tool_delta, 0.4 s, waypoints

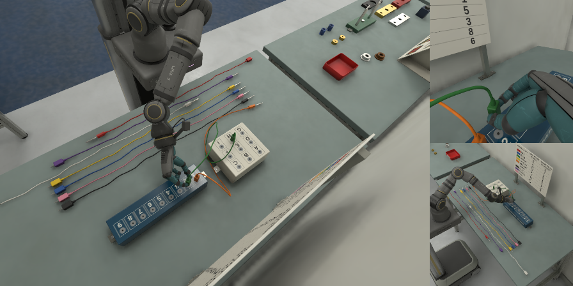R -20 644 224, 69 65 -32, -42 0 -91, 5, tips 12 28 104, 14 52 105, 5 38 52. Base. Camera 747, 8 87 48, 100 -10 0

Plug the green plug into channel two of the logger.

R500500501500500500495t501506498i501493498m500500500 B500500500
